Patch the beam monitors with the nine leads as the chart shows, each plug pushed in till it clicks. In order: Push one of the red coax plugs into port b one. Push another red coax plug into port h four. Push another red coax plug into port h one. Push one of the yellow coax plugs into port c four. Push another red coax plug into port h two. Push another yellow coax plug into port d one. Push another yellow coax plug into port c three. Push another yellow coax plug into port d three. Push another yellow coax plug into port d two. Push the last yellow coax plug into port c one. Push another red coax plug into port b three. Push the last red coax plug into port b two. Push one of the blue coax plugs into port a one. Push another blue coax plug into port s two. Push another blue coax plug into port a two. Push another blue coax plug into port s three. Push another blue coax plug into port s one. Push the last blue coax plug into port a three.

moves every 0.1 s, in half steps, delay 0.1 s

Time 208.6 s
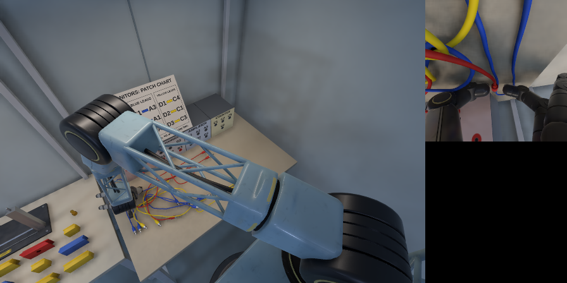C549 R387735371462577551411485457024t500476657i530623659m500523660r470622660e444571325

hold
hold
hold
hold
Rt500498502
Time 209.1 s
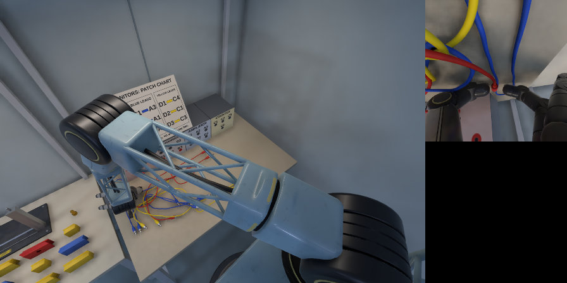C549 R387735371462577551411485457024t500476658i530623659m500523660r470622660e444571324

hold
hold
hold
hold
Rt500497502
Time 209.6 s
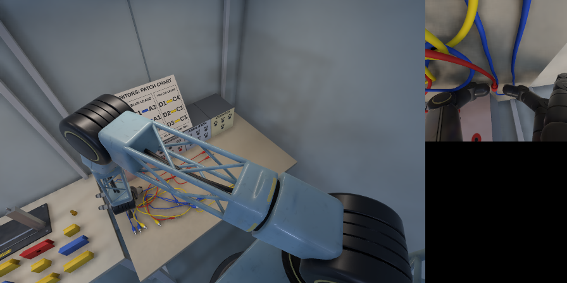C549 R386735371462577551411485457024t500475658i530623659m500523660r470622660e444571324

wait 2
Rt500502501i500502498m500497501r500503497
Rt500504500m500496500
Rm500495500
R499506499t500504500m500495500
Rm500495500
Rt500502501m500495500
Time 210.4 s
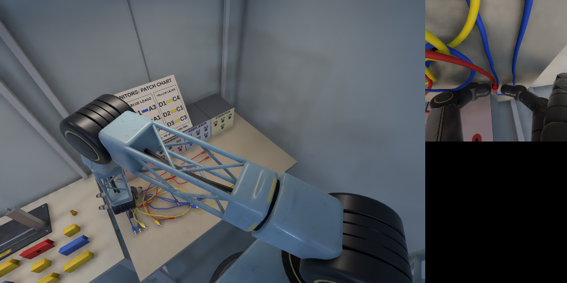C549 R387735371462577551411485457013t500480657i530622659m500517660r470621660e444571325

Rt500503501m500495500
Rt500503501m500495500
Rt500499500m500499499
Rt500505497i500501499m500490494r500502498
Rt500511494i500497502m500480488r500498501
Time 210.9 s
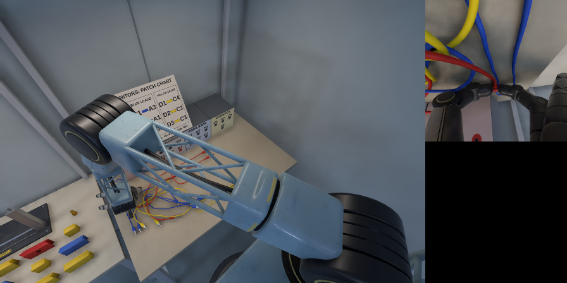C549 R386735371462577551411485457008t500482657i530622660m500513660r470621660e444571325

Rt500516491i500494505m500475483r500494504
Ri500492506r500493505
Rt500516491i500494504m500475483r500495503
Ri500496503r500498501
Ri500499501r500501499
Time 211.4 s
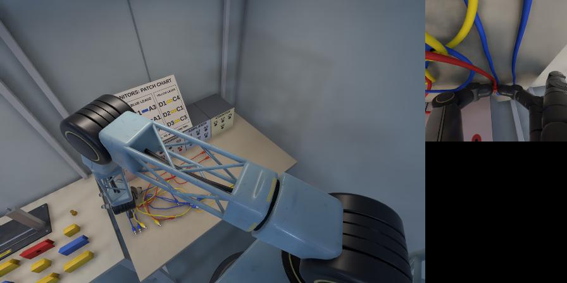C549 R387735371462577551411485457007t500482657i530607671m500512660r470605672e444571325

hold
Rt500516491i500506496m500474483r500506496
Ri500506496
Ri500506496
Ri500506496r500506496
